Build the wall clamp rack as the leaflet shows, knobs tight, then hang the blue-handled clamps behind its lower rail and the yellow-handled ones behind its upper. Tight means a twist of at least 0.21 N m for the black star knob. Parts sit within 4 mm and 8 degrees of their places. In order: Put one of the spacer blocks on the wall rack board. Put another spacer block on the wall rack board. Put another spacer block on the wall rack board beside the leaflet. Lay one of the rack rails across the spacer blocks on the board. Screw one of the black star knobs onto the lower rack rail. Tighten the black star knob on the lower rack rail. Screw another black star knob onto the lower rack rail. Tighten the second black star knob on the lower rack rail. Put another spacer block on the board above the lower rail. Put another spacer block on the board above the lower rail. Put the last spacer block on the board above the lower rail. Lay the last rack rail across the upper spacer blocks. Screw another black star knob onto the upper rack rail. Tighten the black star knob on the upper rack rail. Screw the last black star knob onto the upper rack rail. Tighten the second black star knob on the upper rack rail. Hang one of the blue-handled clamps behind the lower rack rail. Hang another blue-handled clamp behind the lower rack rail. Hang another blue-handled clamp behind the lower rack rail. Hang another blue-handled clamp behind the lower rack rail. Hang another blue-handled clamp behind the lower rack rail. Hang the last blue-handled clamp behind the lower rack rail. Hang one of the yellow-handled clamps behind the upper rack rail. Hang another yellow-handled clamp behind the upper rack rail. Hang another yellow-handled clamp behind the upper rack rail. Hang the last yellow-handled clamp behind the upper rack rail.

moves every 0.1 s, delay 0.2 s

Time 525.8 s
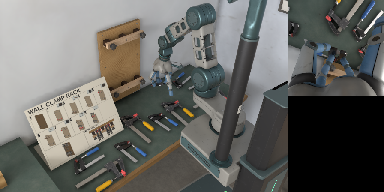C538 R522738589486599501408487462050t500465657i625500637m500534657r480500659e560626545

R494480495492505509500
R494481495492505509500
R494482494491505509500
R493483494491505509500
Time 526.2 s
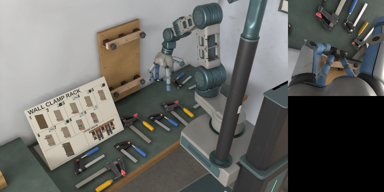C538 R520731587475596492408473471050t500465657i625500637m500534657r480500660e566625544

R492485495492505509500
R492487495492505509500
R492488495492505509500r501500500
R492488495492504509500r502500500
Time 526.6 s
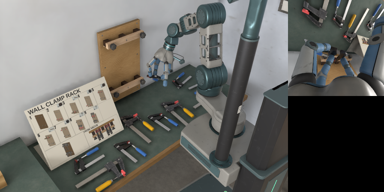C538 R516724584462591483411459482050t500465657i625500637m500534657r480500660e569625545

R492489494492504509500
R491489494492505509500
R488490494492505509500
R486490494492505509500
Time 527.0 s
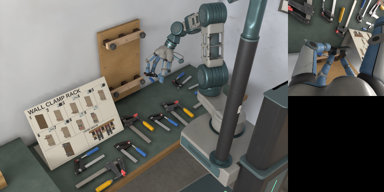C538 R512719582449583476416446493050t500465657i625500637m500534657r480500660e571625549

R485490494492505509500
R485490494492505509500
R484491494493505509500
R482492494493505509500
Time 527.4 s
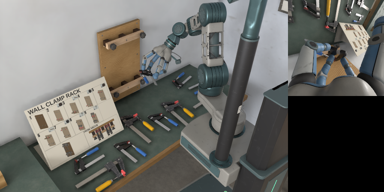C538 R505715579437572472423436506050t500465657i625500637m500534657r480500660e572627553

R481492494492505509500
R480493495492505509500
R480494495492505509500
R480495495492505509500
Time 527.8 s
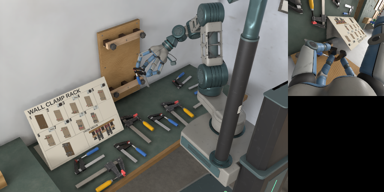C538 R497711577426560469433428520050t500465657i625500637m500534657r480500660e570629557

R480496496493505509500
R479497497493505509500
R478498497492505509500
R477499499492505508500
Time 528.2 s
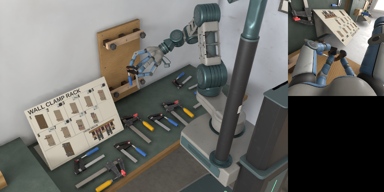C538 R487709575417547469445423533050t500465657i625500637m500534657r480500660e567632562

R474501504494504507500
R472502507495503507500
R476502507496503505500
R484501506497502503500
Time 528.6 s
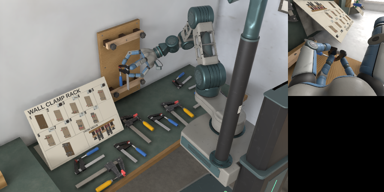C538 R476709576411534470455422543050t500465657i625500637m500534657r480500660e561638569

R492500503499501502500
R498500501500501501500
hold
hold
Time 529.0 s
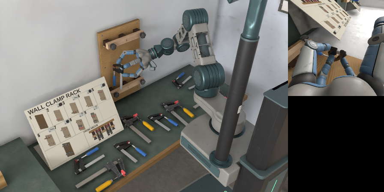C538 R471710578409531471459422546050t500465657i625500637m500534657r480500660e558641571

R500500500
hold
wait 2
Rr495500500
hold
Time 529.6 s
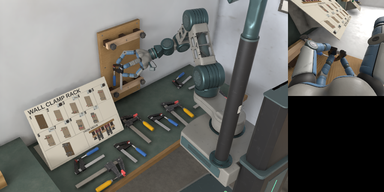C538 R471710578409531471459421546050t500465657i625500637m500534657r480500660e558641571

Rr495500500
Rr495500499
hold
Rr501500498
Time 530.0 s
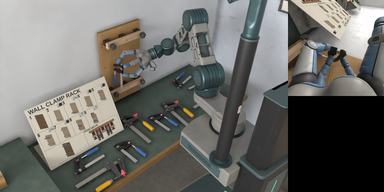C538 R471710578409531471459421546050t500465657i625500637m500534657r475500660e558641571

hold
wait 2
R499500501
R498502501500501499500
R497503501501503498500
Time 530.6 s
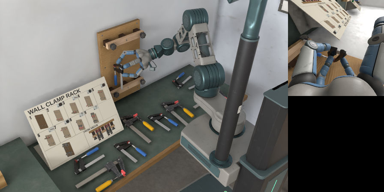C538 R471710578409531471459421546050t500465657i625500637m500534657r476500658e558641571

R496503501501503498500
R497503501501503498500
R498502502501502498500
R499501501
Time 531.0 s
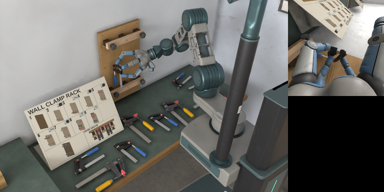C538 R470711579409534475458422547050t500465657i625500637m500534657r476500658e556640569

hold
hold
hold
hold
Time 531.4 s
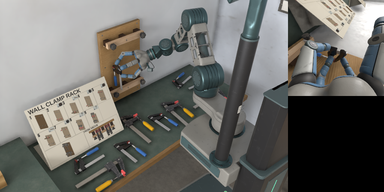C538 R469712579409535476458423547050t500465657i625500637m500534657r476500658e556639568

R500501500
R500504501499499500500
R499506501499499501500
R500506501500499501500
R500505500500499501500
R500505500
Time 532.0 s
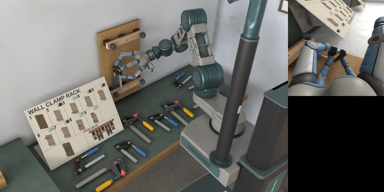C538 R469714579409534475458423547050t500465657i625500637m500534657r476500658e556642571

R500505500500499500500
R500505500500499500500
R500505500
R500506500
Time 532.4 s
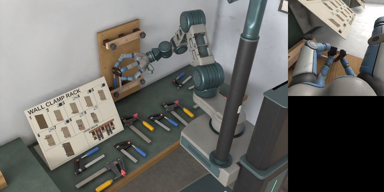C538 R469716579410534473457423547050t500465657i625500637m500534657r476500658e555644573

R501506500500499500500
R501505500
R500505500
R500505500
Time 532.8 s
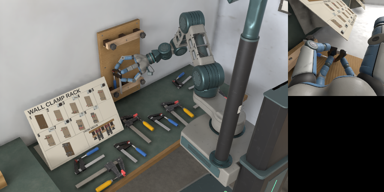C538 R469719579410534472457423546050t500465657i625500637m500534657r476500658e555646574

R500505500499499501500
R500505501
R500505500
R500505500
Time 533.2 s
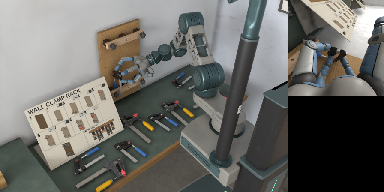C538 R469722579410533471457423547050t500465657i625500637m500534657r476500658e554648576

R500505500
R500506500500499500500
R500505500
R501505500
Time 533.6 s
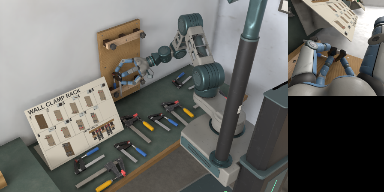C538 R469724579410533471457423546050t500465657i625500637m500534657r476500658e554650578

R501505500
R501506500
R500506500
R500505500500499500500
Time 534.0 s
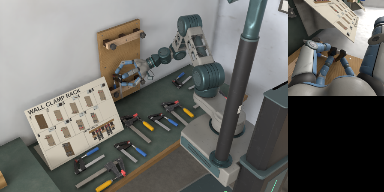C538 R469727579410533470456423546050t500465657i625500637m500534657r476500658e553652579

R500505500
R500505500
R500505500
R500506500
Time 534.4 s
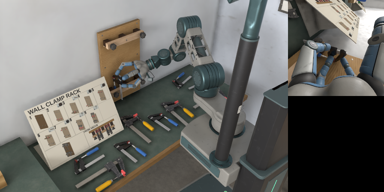C538 R469729579411533469456423546050t500465657i625500637m500534657r476500658e553654580

R500506500
R501505500
R501505500
R500505500500499501500
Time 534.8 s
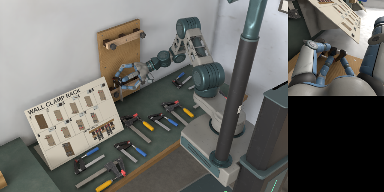C538 R469731579411533469456423546050t500465657i625500637m500534657r476500658e552656581

R500505500
R500506500
R500506500
R500505500
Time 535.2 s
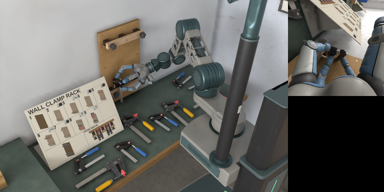C538 R469734579411532469456423546050t500465657i625500637m500534657r476500658e552659583

R500505500
R500505500
R500504500
R500503500
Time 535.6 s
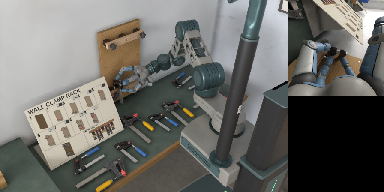C538 R469736579411532469456423546050t500465657i625500637m500534657r476500658e552661584

R500503500
hold
R500502499
hold
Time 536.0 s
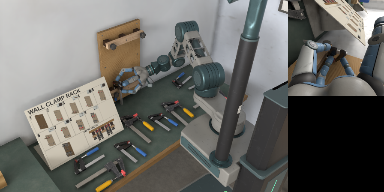C538 R469738579411532469456423546050t500465657i625500637m500534657r476500658e552662584

R500501500
R501501500
R501501500
R500501500
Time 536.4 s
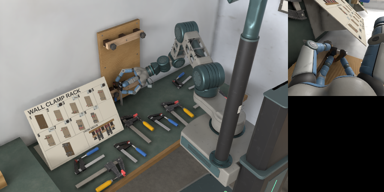C538 R469739579411532469456423546050t500465657i625500637m500534657r476500658e551663584

R500502500
R500500500
hold
hold
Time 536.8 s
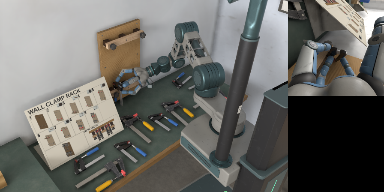C538 R469739579411532469456422546050t500465657i625500637m500534657r476500658e552663585

hold
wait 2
Rt500511496m500477490r502500500
Rt500486500m500507500
Rm500506499
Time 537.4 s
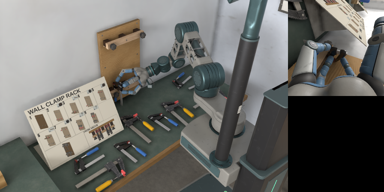C538 R469739579411532469456422546050t500465657i625500637m500534657r476500658e551663584

Rt500486500
Rt500495500m500507499
Rt500501501m500507501
hold
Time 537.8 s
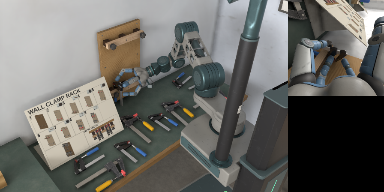C538 R469739579411532469456422546071t500450657i625500637m500540656r477500658e551663584

hold
Rt500501500
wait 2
R504498501
R508496503
R512493505
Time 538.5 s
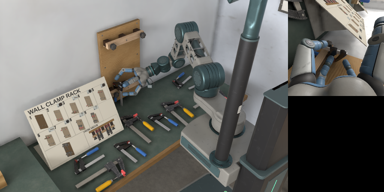C538 R470739579411532469456423546073t500453658i625500637m500545657r477500658e552662584

R515491505
R516490506
R516490506
R516490506
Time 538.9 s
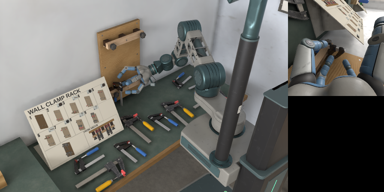C538 R475736581411532469456422546073t500453658i625500637m500545657r477500658e557659585

R515489506
R512491505
R508494503
R504497501
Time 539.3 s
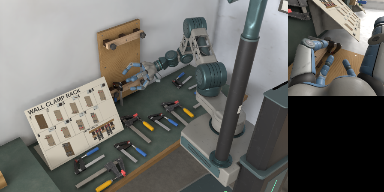C538 R481731584411532469456422546073t500453658i625500637m500545657r477500658e563656585

hold
hold
hold
R509498500502499497500
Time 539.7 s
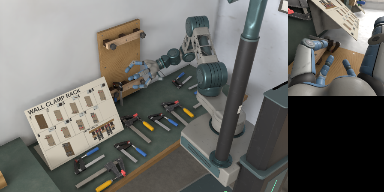C538 R483730584411532469456422546073t500453658i625500637m500545657r477500658e564655585

R519495501504498494500
R530492503507497491500
R537492504509496488500
R541494505510496487500
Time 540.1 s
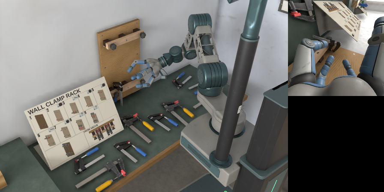C538 R490729585414541469449424540073t500453658i625500637m500545657r477500658e568648581

R541495507511495487500
R539497511511495486500
R537498513510495486500
R534498517510496486500
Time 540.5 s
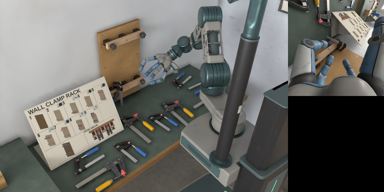C538 R508727588426561472433430525073t500453658i625500637m500545657r477500658e576636571

R532500522511496486500
R531503524511495486500
R531507525510495486500
R531510526510496486500
